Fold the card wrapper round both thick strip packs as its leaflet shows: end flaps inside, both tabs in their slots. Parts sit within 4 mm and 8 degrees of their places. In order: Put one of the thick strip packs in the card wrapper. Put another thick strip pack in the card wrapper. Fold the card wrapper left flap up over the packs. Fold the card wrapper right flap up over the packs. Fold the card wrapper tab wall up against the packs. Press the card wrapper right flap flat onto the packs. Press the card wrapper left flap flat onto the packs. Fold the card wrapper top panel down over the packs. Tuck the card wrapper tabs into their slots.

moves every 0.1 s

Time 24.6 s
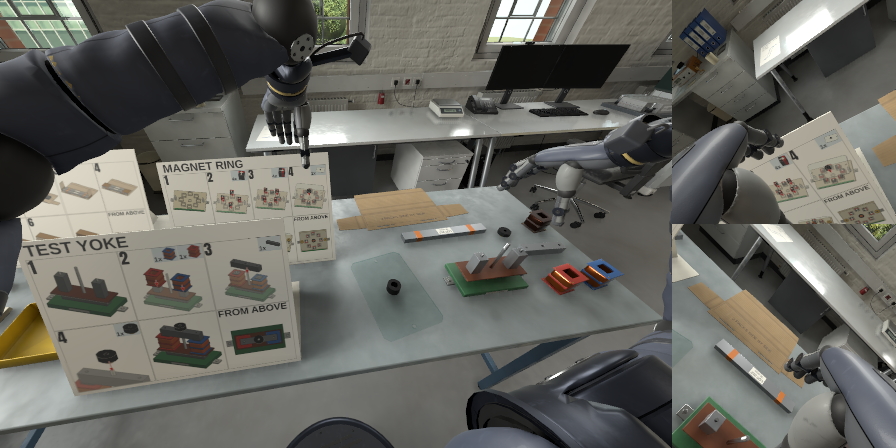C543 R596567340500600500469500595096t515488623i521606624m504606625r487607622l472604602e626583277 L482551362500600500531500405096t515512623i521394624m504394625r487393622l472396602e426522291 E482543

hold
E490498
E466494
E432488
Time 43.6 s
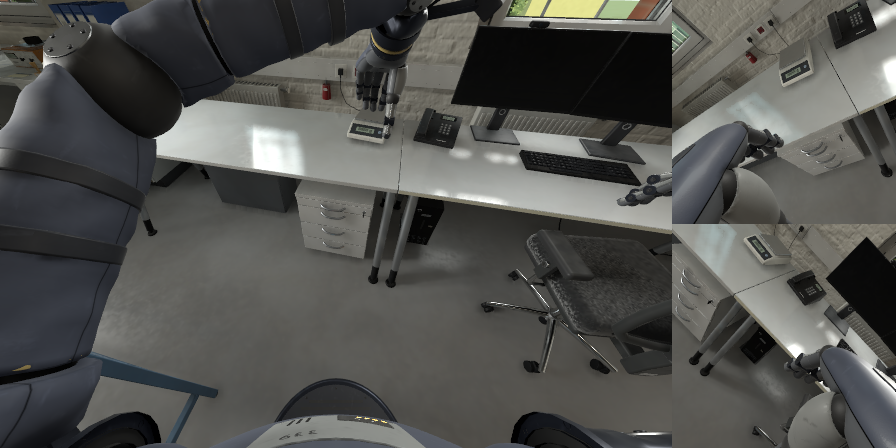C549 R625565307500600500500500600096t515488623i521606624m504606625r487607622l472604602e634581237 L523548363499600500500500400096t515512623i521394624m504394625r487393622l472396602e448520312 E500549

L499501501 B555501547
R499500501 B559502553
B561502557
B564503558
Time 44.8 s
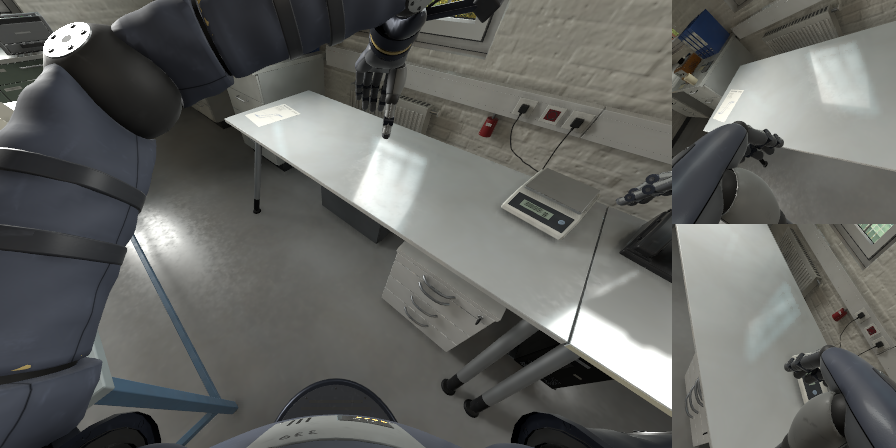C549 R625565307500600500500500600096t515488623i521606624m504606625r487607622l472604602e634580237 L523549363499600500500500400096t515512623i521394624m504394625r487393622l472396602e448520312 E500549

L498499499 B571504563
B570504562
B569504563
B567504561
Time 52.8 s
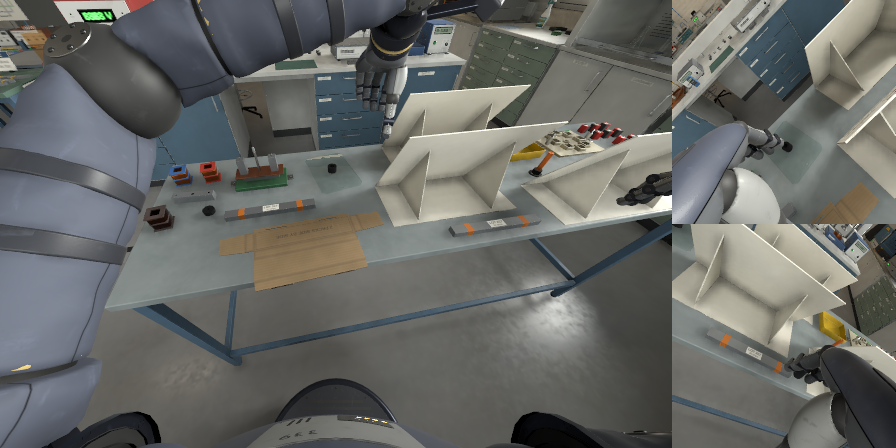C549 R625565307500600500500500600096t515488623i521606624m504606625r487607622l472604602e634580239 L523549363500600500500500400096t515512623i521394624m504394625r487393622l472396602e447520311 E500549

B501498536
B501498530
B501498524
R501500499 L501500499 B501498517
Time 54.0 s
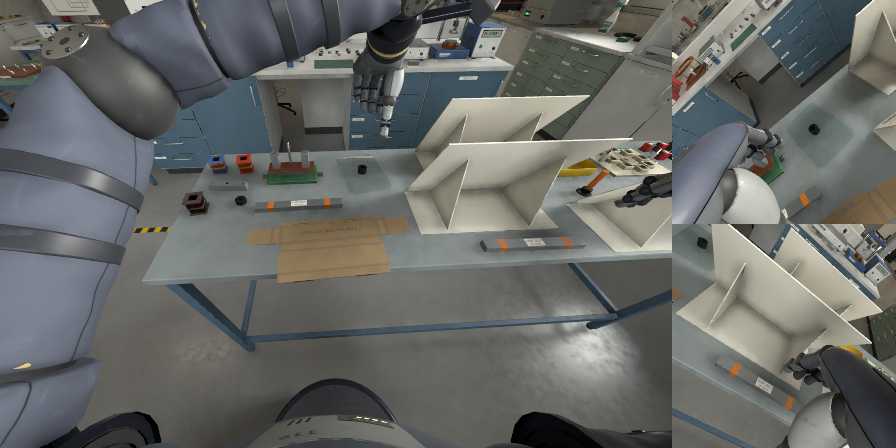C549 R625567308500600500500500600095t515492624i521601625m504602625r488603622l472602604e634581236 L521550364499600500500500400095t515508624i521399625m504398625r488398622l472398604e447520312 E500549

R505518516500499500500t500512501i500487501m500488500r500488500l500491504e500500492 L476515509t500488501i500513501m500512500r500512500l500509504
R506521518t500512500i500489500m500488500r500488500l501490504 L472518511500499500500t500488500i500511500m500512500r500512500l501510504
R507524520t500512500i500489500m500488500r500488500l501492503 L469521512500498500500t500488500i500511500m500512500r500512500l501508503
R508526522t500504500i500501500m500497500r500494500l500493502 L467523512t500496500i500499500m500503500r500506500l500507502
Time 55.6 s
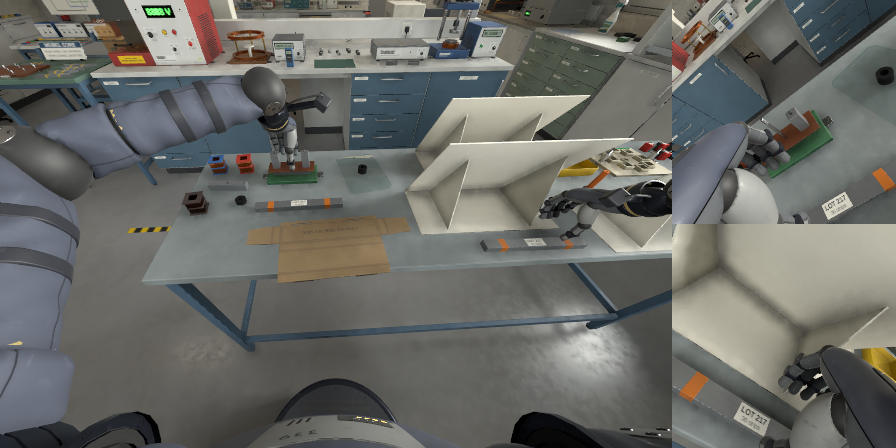C549 R637606343500600500496500600054t515513624i521581625m504582625r488582622l472584609e635578242 L472584383500600500508500400054t515487624i521419625m504418625r488418622l472416609e408541310 E500549

R500500500 L500499499
hold
L500500500500499500500
L500500500
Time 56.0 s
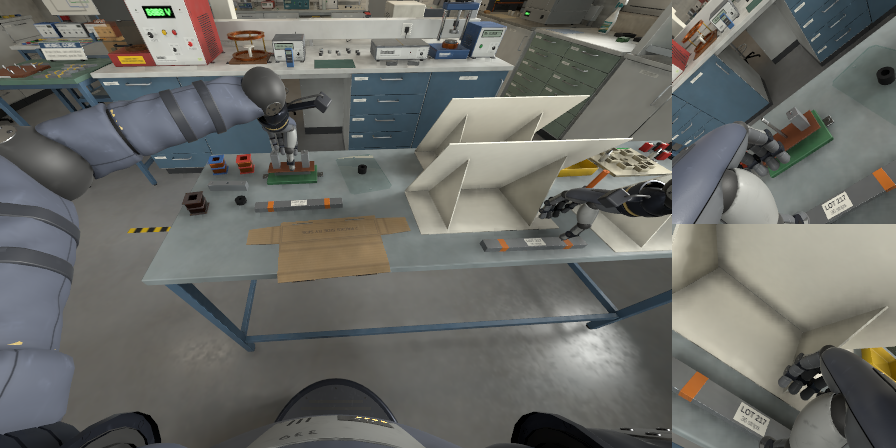C549 R637606343500600500496500600054t515513624i521581625m504582625r488582622l472584609e635578243 L472584383500600500509500400054t515487624i521419625m504418625r488418622l472416609e408541310 E500549

hold
R499499500
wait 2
R500500500
hold
R500503500
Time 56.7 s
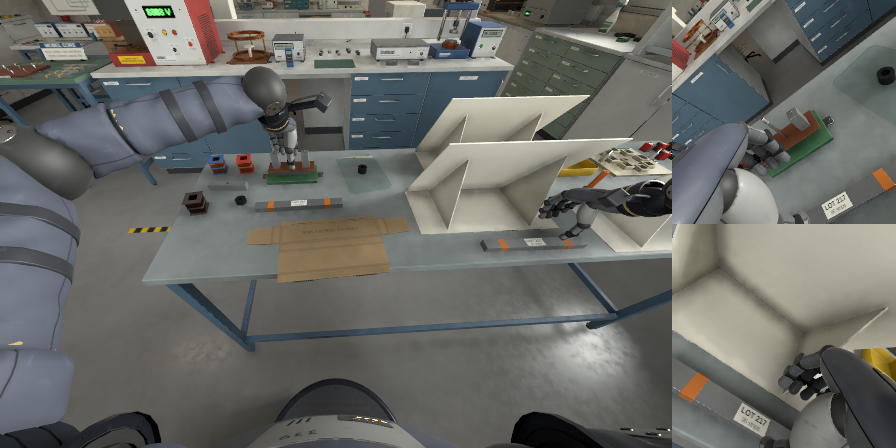C549 R637606343500600500496500600054t515513624i521581625m504582625r488582622l472584609e635578243 L472584383500600500509500400054t515487624i521419625m504418625r488418622l472416609e408541310 E500549

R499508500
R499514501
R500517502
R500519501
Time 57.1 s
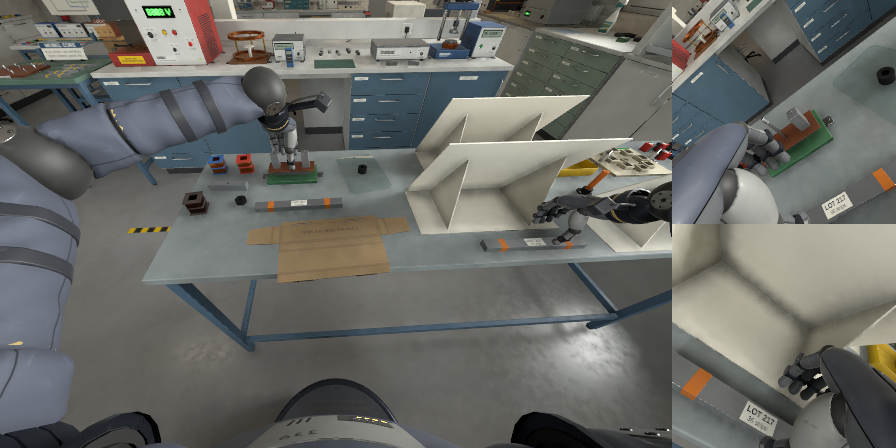C549 R637612344500600500496500600054t515513624i521581625m504582625r488582622l472584609e634580243 L472584383500600500509500400054t515487624i521419625m504418625r488418622l472416609e408541310 E500549

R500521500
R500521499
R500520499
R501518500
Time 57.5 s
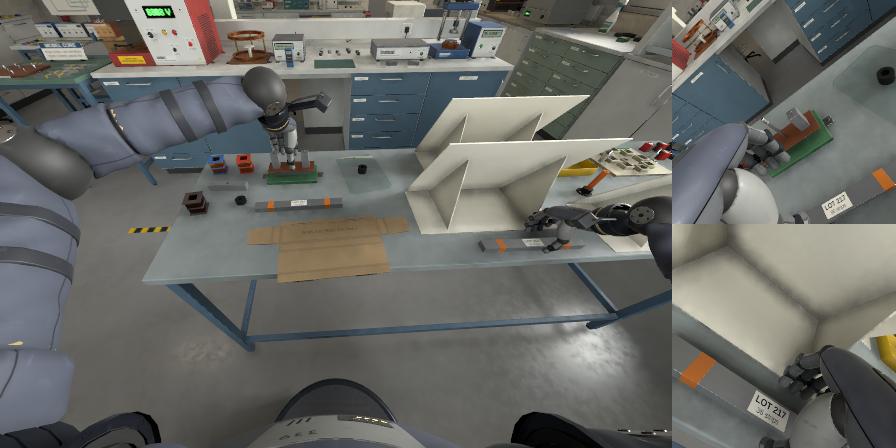C549 R637622344500600500496500600054t515513624i521581625m504582625r488582622l472584609e633585242 L472584383500600500509500400054t515487624i521419625m504418625r488418622l472416609e408541310 E500549

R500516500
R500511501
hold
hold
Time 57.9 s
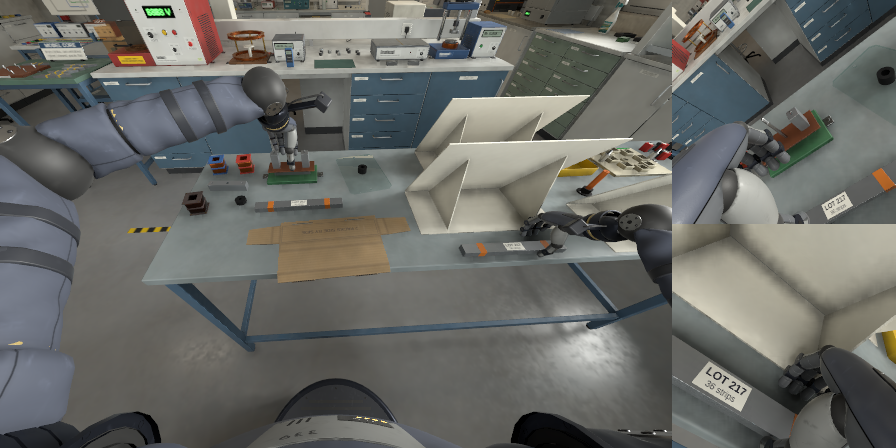C549 R637626344500600500496500600054t515512624i521581625m504582625r488582622l472584609e632587242 L472584383500600500509500400054t515487624i521419625m504418625r488418622l472416609e408541310 E500549

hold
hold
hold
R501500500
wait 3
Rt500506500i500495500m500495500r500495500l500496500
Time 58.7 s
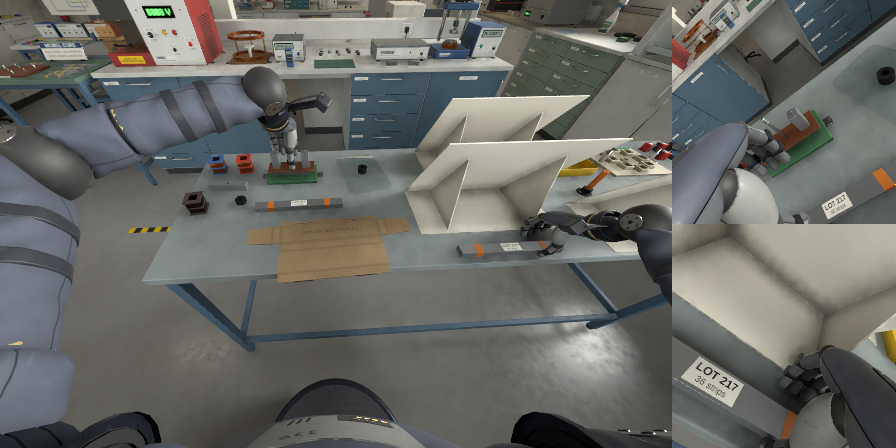C549 R637626344500600500496500600054t515512624i521581625m504582625r488582622l472584609e632587242 L472584383500600500509500400054t515487624i521419625m504418625r488418622l472416609e408541310 E500549

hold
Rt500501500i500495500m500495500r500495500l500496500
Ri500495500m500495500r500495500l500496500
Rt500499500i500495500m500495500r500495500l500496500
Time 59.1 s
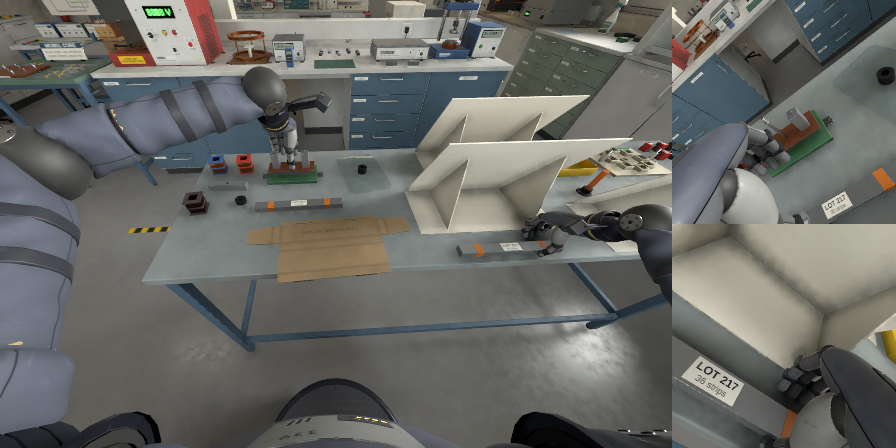C549 R637626344500600500496500600048t515513624i521576625m504576625r488577622l472580609e632587242 L472584383500600500509500400054t515487624i521419625m504418625r488418622l472416609e408541310 E500549

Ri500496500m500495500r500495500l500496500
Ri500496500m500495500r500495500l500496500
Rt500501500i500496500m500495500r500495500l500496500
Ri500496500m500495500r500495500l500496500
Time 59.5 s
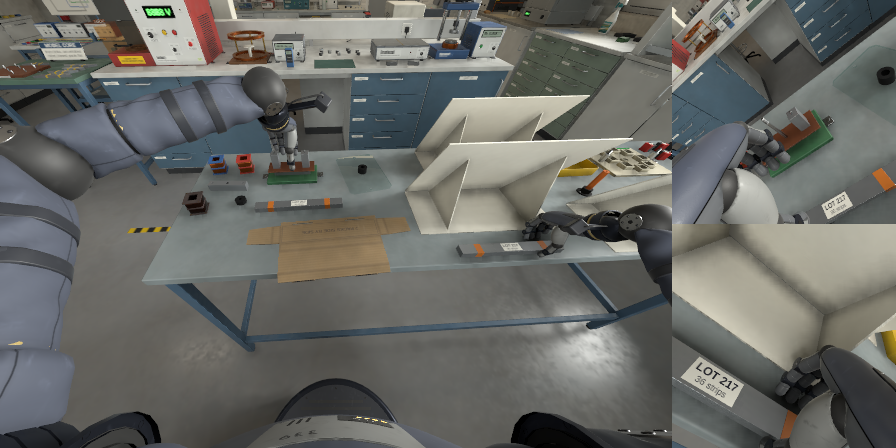C549 R637626344500600500496500600042t515512624i521570625m504569625r488569622l472574609e632587242 L472584383500600500509500400054t515487624i521419625m504418625r488418622l472416609e408541310 E500549

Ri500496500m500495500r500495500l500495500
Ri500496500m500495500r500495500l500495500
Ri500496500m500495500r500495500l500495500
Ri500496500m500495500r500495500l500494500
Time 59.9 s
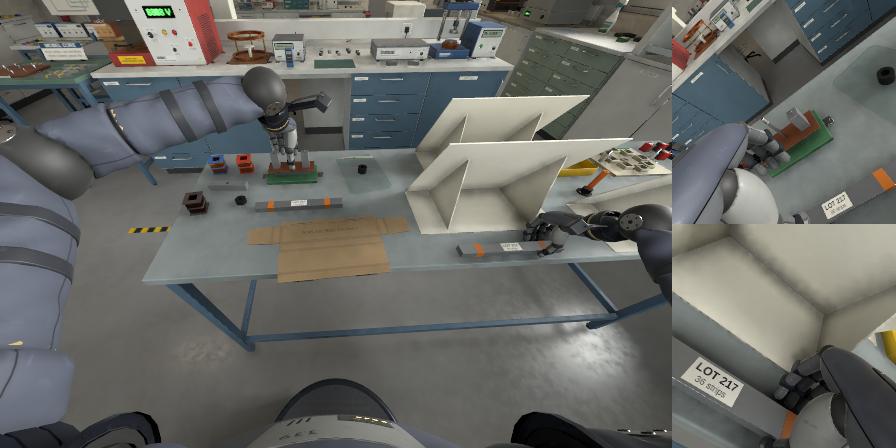C549 R637626344500600500496500600036t515512624i521565625m504563625r488563622l472568609e632587242 L472584383500600500509500400054t515487624i521419625m504418625r488418622l472416609e408541310 E500549

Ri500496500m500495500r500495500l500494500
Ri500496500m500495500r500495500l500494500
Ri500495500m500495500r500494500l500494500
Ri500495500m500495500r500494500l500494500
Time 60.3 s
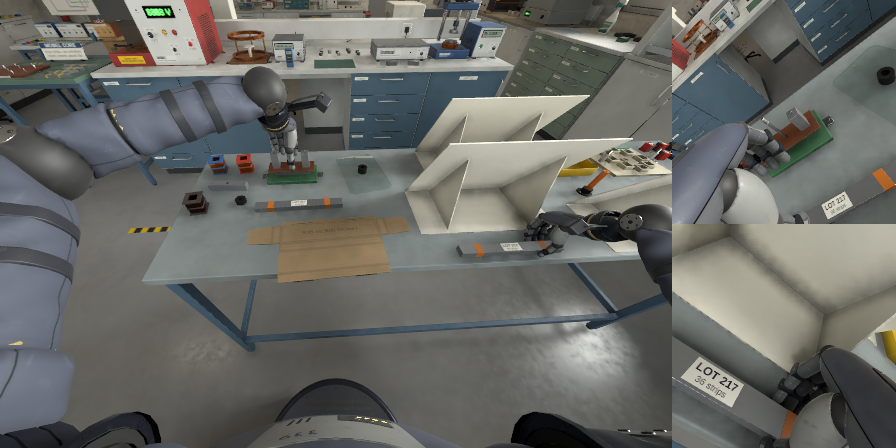C549 R637626344500600500496500600031t515512624i521560625m504557626r488557622l472560610e632587242 L472584383500600500509500400054t515487624i521419625m504418625r488418622l472416609e408541310 E500549

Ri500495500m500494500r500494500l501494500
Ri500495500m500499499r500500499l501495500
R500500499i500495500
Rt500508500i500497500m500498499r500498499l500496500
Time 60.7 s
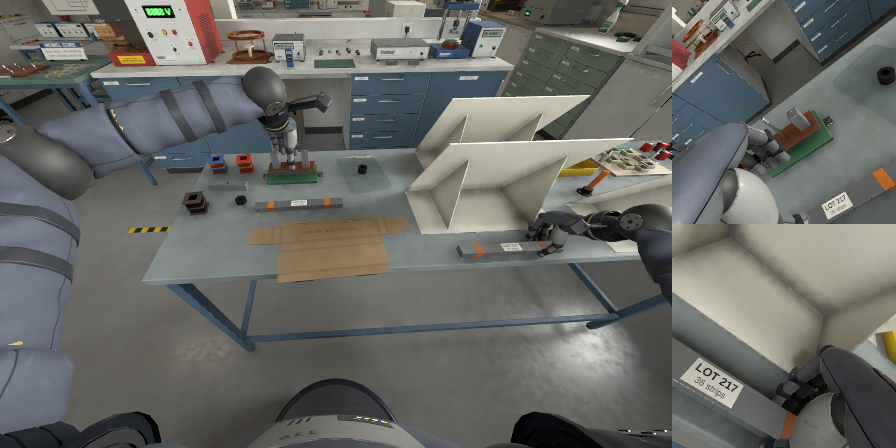C549 R637626344500600500496500600028t515512624i521555626m504555626r487555622l473554610e632587242 L472584383500600500509500400054t515487624i521419625m504418625r488418622l472416609e409541310 E500549

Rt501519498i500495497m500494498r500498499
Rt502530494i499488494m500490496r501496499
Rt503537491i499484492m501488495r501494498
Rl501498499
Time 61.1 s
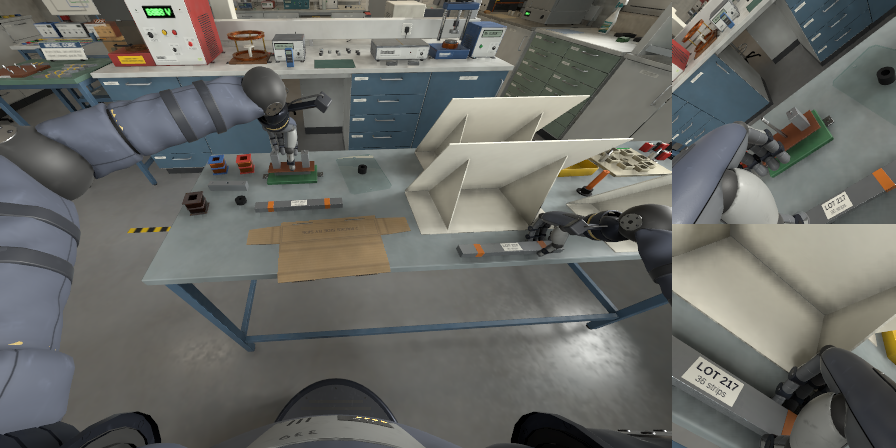C549 R637626344500600500495500600024t515515625i522554625m504554626r487555622l472551610e632587242 L472584383500600500509500400054t515487624i521419625m504418625r488418622l472416609e408541310 E500549

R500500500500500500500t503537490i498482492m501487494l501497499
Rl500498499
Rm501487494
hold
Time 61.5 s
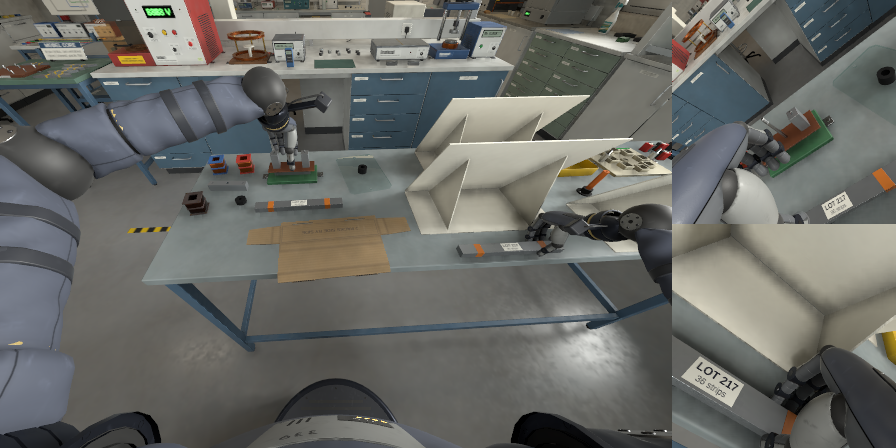C549 R637626344500600500495500600024t515515625i523554625m504554626r487555622l473549608e632587242 L472584383500600500509500400054t515487624i521419625m504418625r488418622l472416609e409541310 E500549

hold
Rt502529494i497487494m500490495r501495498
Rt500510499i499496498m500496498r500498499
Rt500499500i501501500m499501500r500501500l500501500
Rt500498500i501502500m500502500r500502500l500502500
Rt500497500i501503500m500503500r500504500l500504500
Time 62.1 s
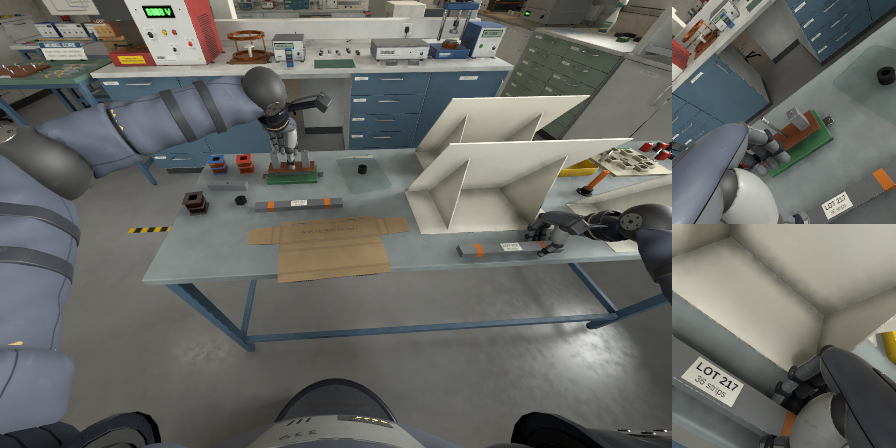C549 R637626344500600500495500600027t515513625i523555625m504555627r487556622l473549608e632587242 L472584383500600500509500400054t515487624i521419625m504418625r488418622l472416609e409541310 E500549

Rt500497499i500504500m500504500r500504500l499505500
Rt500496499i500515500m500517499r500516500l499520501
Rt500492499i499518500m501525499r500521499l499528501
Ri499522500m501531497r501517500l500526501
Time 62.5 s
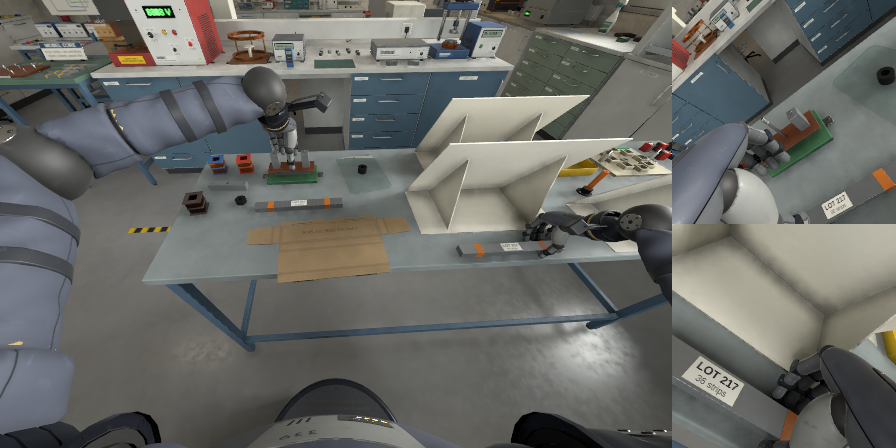C549 R637626344500600500495500600047t515508624i523569625m504571626r487571622l471568610e632587242 L472584383500600500509500400054t515487624i521419625m504418625r488418622l472416609e408541310 E500549

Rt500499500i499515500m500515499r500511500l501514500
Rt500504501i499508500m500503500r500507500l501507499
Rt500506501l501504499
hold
